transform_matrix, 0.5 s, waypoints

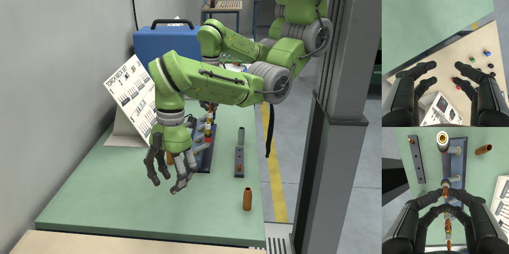R 314 3 187, 0 0 -100, 100 -4 0, 5, tips 18 -10 146, 18 12 147, -18 5 145, -18 -5 145. L 370 486 201, 4 7 -100, -86 50 0, 34, tips 18 25 147, 18 -25 146, -18 -25 146, -18 25 146. Base. Camera 230 1089 652, 13 -88 -45, -99 -13 -3
right matrix: 0.037 0.999 0.002 0.314 0.999 -0.037 0.004 0.003 0.004 0.002 -1.000 0.187; gripper: 0.005; thumb: 0.018 -0.010 0.146; index: 0.018 0.012 0.147; middle: -0.018 0.005 0.145; ring: -0.018 -0.005 0.145
left matrix: -0.501 -0.864 0.043 0.370 -0.861 0.503 0.069 0.486 -0.081 -0.003 -0.997 0.201; gripper: 0.034; thumb: 0.018 0.025 0.147; index: 0.018 -0.025 0.146; middle: -0.018 -0.025 0.146; ring: -0.018 0.025 0.146
base: 0.000 0.000 0.000

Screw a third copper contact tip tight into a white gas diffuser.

right matrix: 0.033 0.999 0.000 0.313 0.999 -0.033 0.004 0.004 0.004 0.000 -1.000 0.187; gripper: 0.011; thumb: 0.018 -0.013 0.146; index: 0.018 0.015 0.147; middle: -0.018 0.009 0.146; ring: -0.018 -0.009 0.146
left matrix: -0.501 -0.864 0.043 0.370 -0.862 0.503 0.068 0.486 -0.081 -0.003 -0.997 0.201; middle: -0.018 -0.024 0.146; ring: -0.018 0.024 0.146
base: 0.000 0.000 -0.001
